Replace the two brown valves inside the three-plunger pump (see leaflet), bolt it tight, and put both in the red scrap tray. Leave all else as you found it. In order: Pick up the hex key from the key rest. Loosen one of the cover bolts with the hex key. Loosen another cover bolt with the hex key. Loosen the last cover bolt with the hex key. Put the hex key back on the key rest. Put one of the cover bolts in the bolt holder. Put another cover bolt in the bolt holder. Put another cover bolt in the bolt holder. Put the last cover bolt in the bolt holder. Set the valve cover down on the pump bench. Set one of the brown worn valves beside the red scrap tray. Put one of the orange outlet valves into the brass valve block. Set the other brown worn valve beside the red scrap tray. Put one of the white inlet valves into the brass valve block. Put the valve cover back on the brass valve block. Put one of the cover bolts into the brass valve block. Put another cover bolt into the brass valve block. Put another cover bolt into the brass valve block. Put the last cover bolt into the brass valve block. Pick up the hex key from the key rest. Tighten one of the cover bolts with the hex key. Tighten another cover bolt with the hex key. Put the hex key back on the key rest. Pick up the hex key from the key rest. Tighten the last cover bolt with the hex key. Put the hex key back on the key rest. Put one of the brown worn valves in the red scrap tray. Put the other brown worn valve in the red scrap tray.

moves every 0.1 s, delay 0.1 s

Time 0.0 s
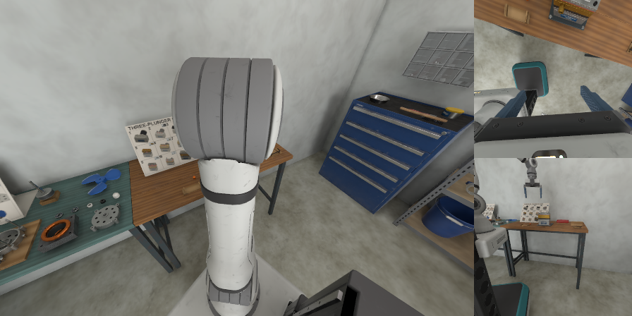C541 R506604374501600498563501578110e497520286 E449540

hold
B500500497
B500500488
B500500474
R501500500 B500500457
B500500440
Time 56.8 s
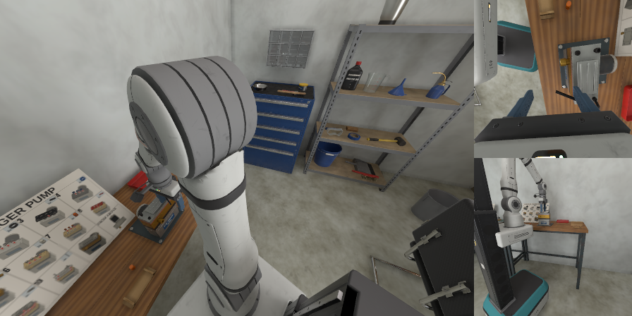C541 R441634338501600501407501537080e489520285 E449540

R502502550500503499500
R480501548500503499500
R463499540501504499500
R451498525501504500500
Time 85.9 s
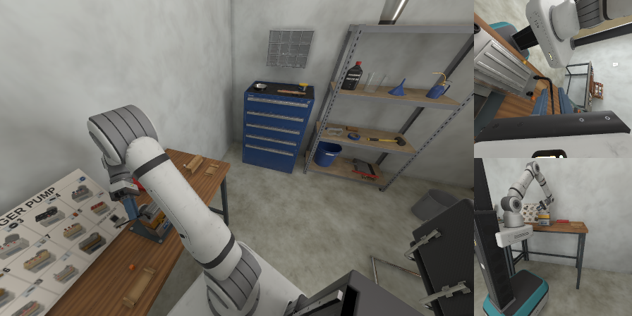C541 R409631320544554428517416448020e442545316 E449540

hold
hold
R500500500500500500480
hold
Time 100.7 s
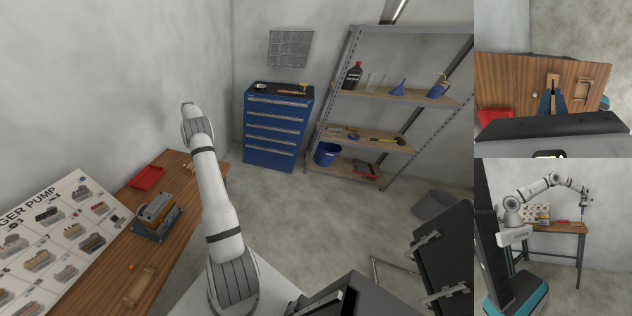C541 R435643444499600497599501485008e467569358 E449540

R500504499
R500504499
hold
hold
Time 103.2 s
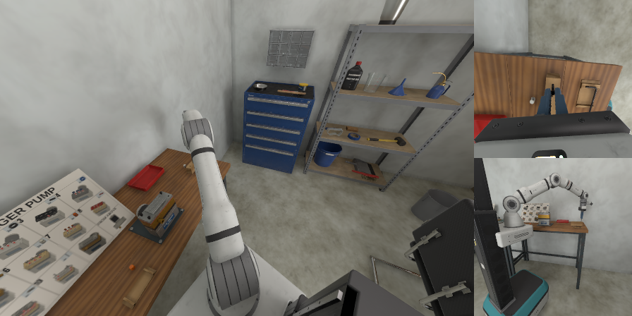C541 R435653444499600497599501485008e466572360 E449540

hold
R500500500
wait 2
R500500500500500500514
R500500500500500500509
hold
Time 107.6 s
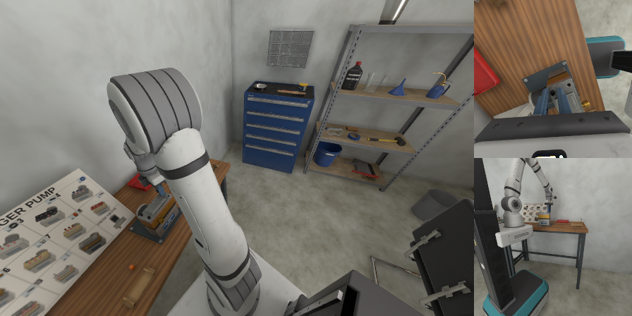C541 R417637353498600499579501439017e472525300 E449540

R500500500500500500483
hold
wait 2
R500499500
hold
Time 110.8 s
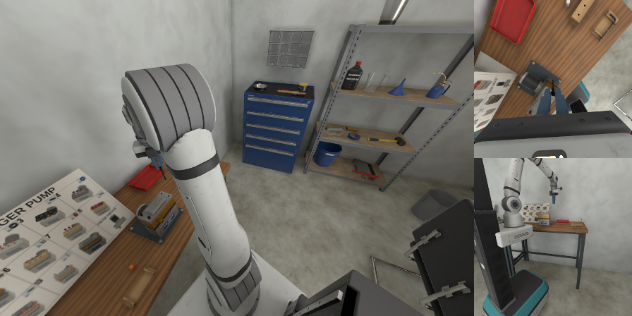C541 R420613372499600497595502532009e475526305 E449540

R511509564501514500500
R512513563501513500500
R514515564501513500500
R513518564501513500500
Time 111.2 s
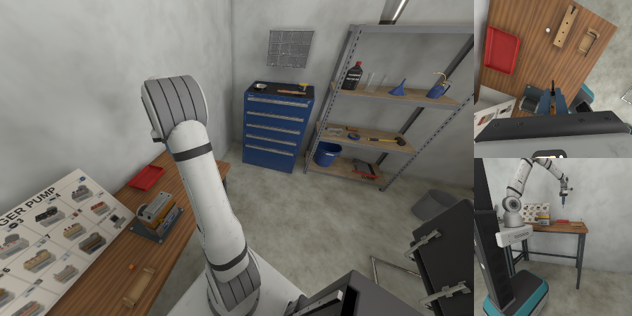C541 R425616398499600497599501514009e470535323 E449540

R513521562501514500500
R512524559501513500500
R511526556501512500500
R508528550501511500500
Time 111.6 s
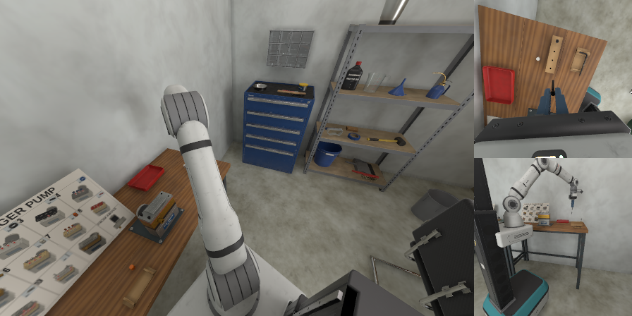C541 R430625422499600497600501495009e468549342 E449540

R506530540501509500500
R504527524501505500500
R501521510501502500500
R499511501
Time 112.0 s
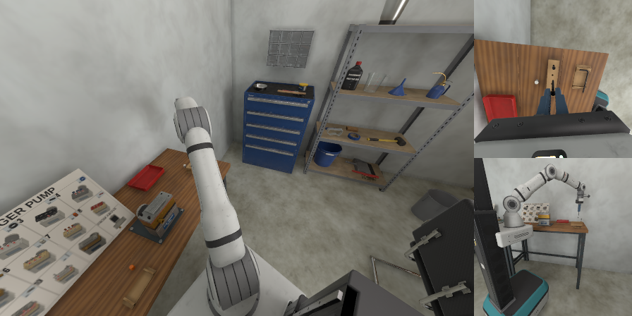C541 R433636436498600498599501485009e467560351 E449540

hold
R500500500
hold
hold
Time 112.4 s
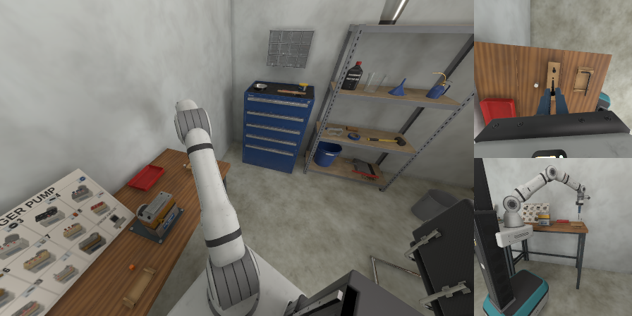C541 R433638436499600499599501485009e467560352 E449540

R500505500
R500509499
R501510500
R501508500
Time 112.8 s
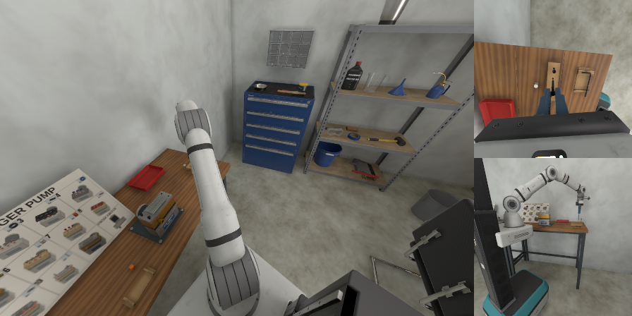C541 R433640436499600498599501485009e466560352 E449540

R501506500
R500506500
R500504500
R500503500
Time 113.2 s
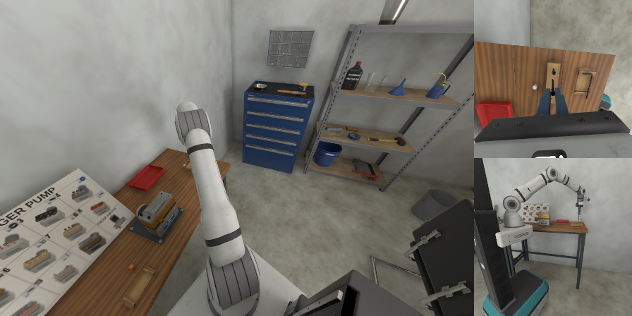C541 R433643437499600499599501485009e466561353 E449540

R500503499
R500503499
hold
R500501500
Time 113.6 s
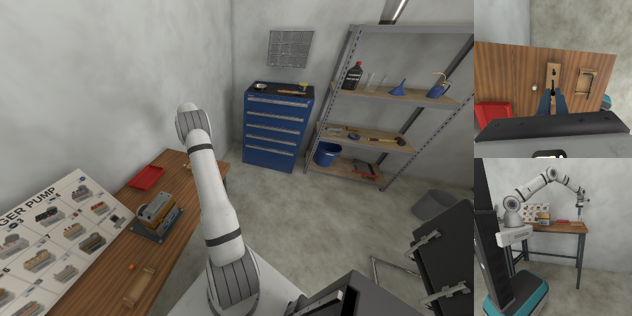C541 R433644436498600499599501485009e466561353 E449540

hold
hold
hold
R500504499
R499509499
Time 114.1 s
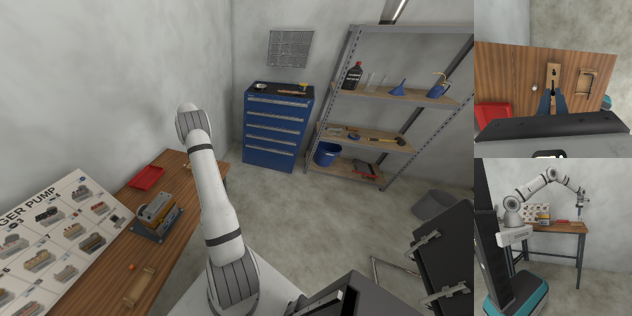C541 R433644436499600499599501485009e466561353 E449540

R499513499
R499514500
R501513500
R501511500
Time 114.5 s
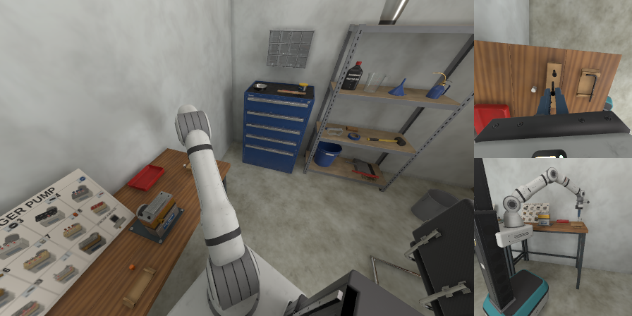C541 R433650436499600498599501485009e466563354 E449540

R501508500
R500507500
R500504500
hold
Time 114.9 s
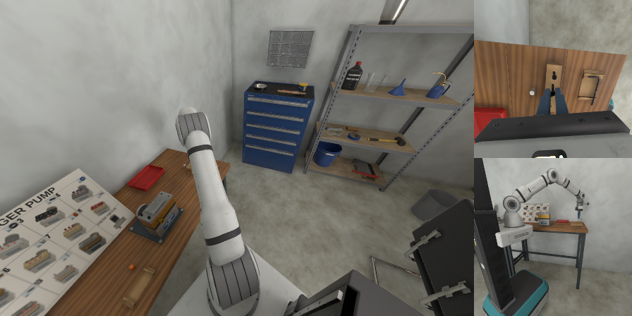C541 R433653436499600499599501485009e465564355 E449540

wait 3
R500500500500500500514
R500500500500500500508
hold
hold
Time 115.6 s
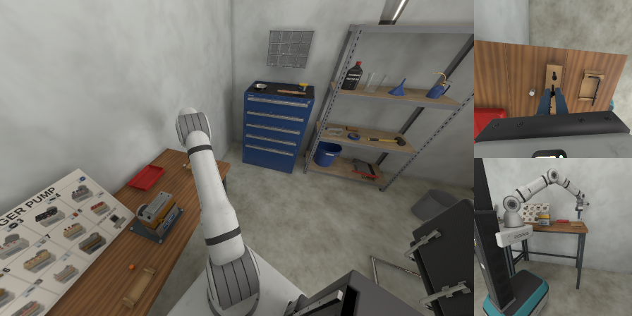C541 R433653436499600499599501485017e465564355 E449540

hold
hold
R501494498
R501484497
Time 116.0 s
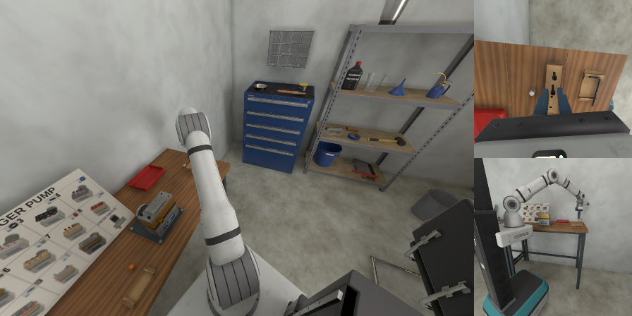C541 R433653436499600499599501485017e466564354 E449540

R500474487500502500500
R497469471500504500500
R494468454500506500500
R492470444500507500500
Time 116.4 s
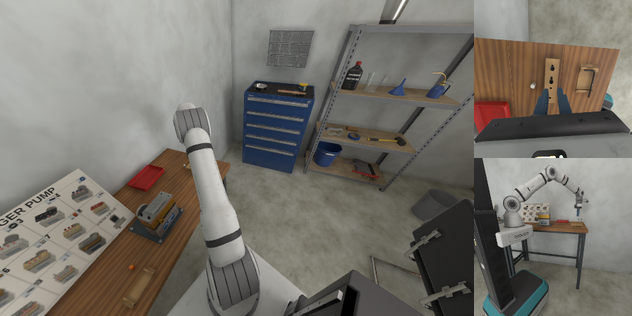C541 R432642426498600499598501480017e467552345 E449540

R492476439500508500500
R492481436499508500500
R491484434499508500500
R489486435499509500500
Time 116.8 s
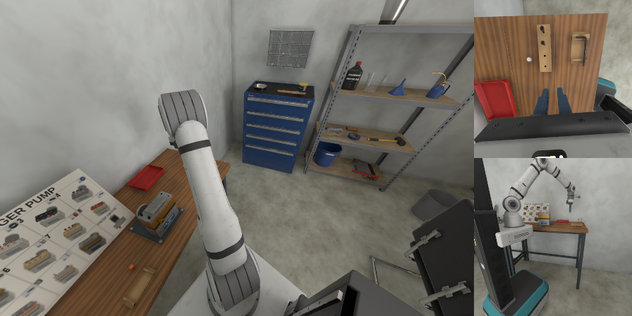C541 R429634404498600499596502471017e469537326 E449540

R489487436499509500500
R490488435499509500500
R490488434499508500500
R490488434499508500500
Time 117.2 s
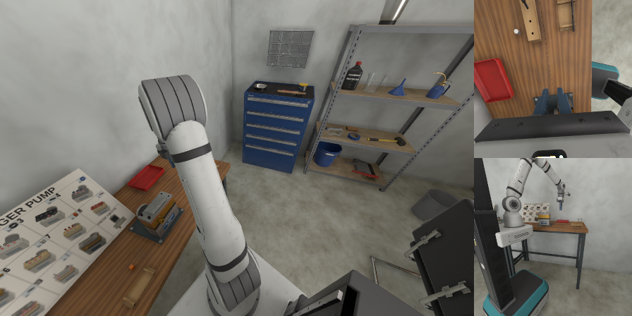C541 R424629375498600499591502458017e473527308 E449540

R491489435499509500500
R492490435500509500500
R491492434500509500500
R489495433499509500500
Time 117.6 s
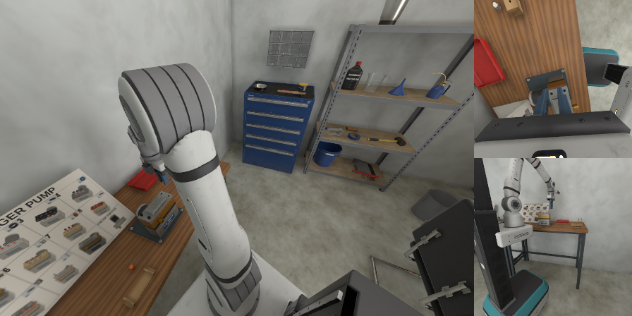C541 R421625352498600500586502449017e480522292 E449540

R489501437499508500500
R490508444499507500500
R493514458499505500500
R495518477499503500500
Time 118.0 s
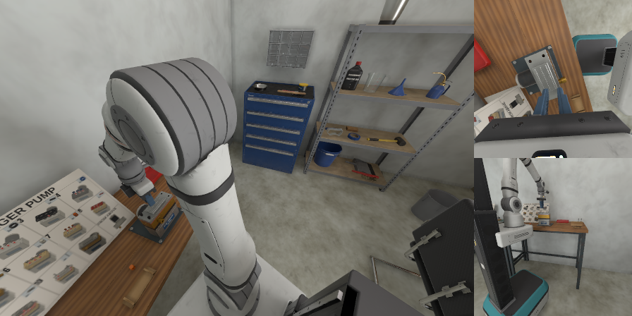C541 R418626328498600500580502440017e484520284 E449540

R496515492
R498509499
hold
hold
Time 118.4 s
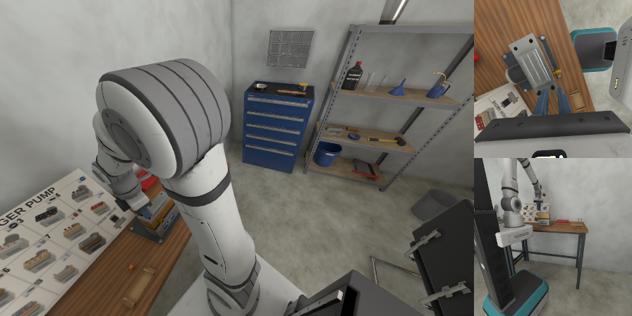C541 R417631324498600500579501439017e482520285 E449540

hold
R499504501
R498508501
R499511501
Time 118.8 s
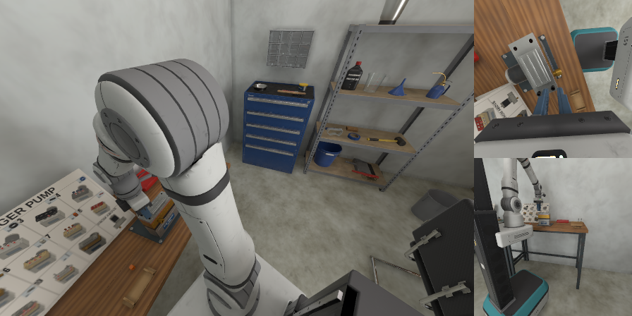C541 R416633325498600500579501439017e481521286 E449540

R500510501
R501508500
R501506500
hold
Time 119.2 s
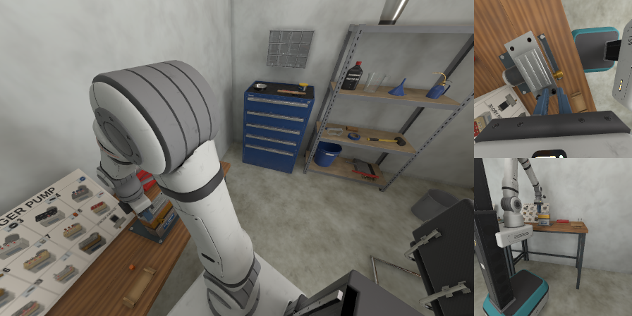C541 R416636325498600499579501439017e479521287 E449540

R500501500
hold
hold
R500500500500500500483
hold
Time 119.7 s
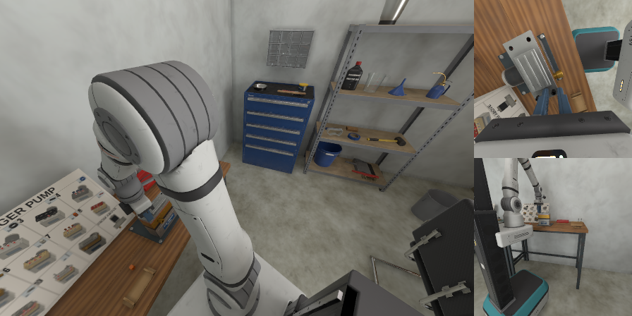C541 R416637325498600500579501439015e479521287 E449540

hold
hold
R499500501500490501500
R500500501500472501500
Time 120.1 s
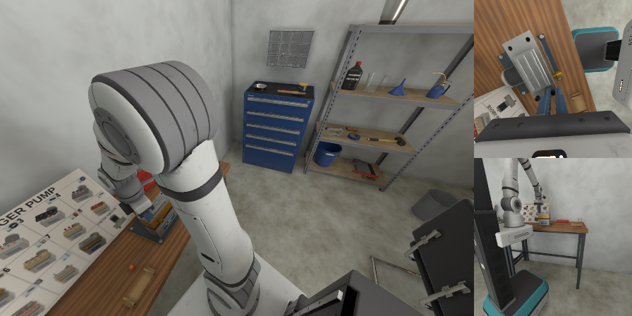C541 R416637325498600499581501442009e479521287 E449540

R500500501500456500500
R500500501500446500500
R500500501500443500500
R500500501500443500500
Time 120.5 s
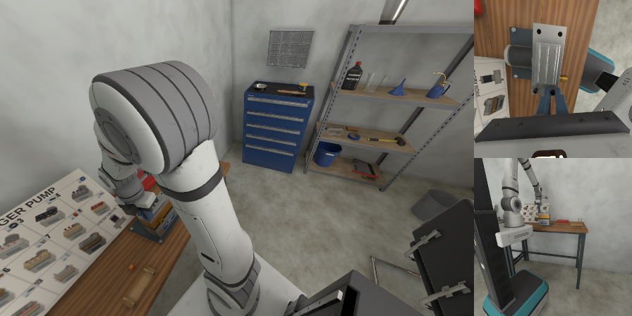C541 R416637324499600498600501507009e479521287 E449540

R500499501500456500500
R500497501500476500500
hold
hold
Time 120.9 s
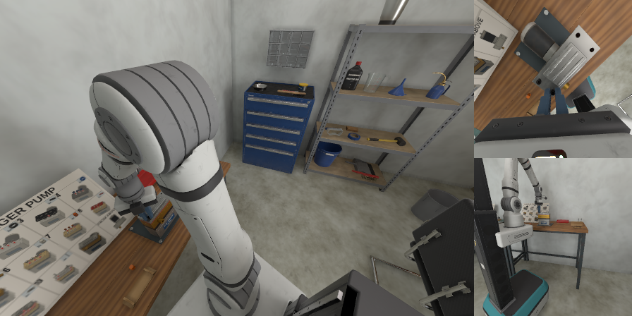C541 R416636324500600497589501546009e479521287 E449540

R500499500
hold
hold
R501491500
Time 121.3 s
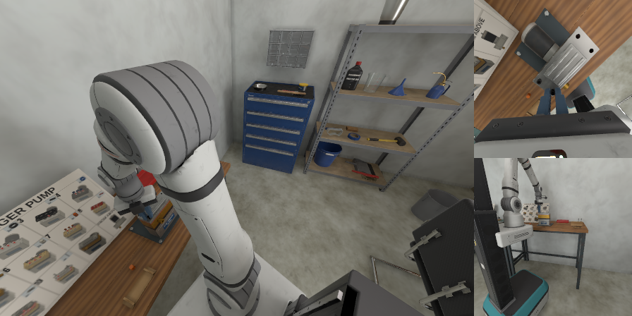C541 R416636324500600498589501546009e479521287 E449540

R501481500
R501473500
R500472500
R499472501
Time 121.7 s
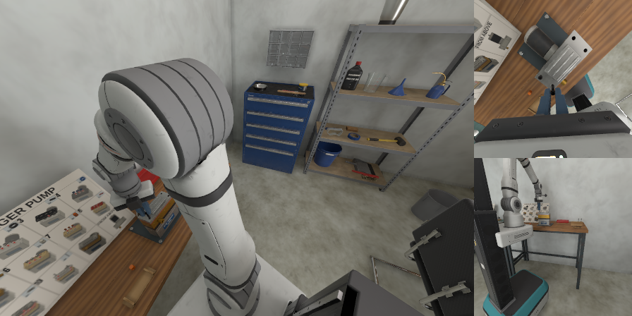C541 R416627324500600498589501545009e484520284 E449540

R499472502
R500472508500502500500
R502473517500504500500
R504478535500509500500
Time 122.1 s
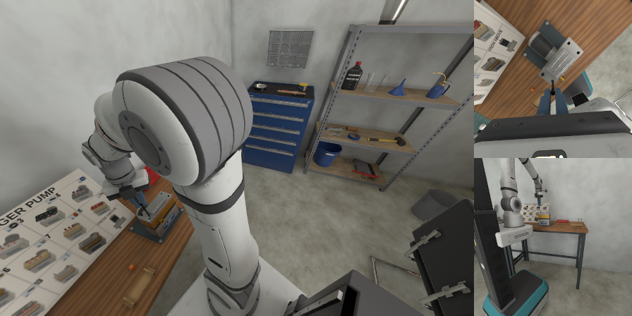C541 R416616327499600498590502543009e488520282 E449540

R506484553500513500500
R507493564500516500500
R508499567501516499500
R509502568501516499500
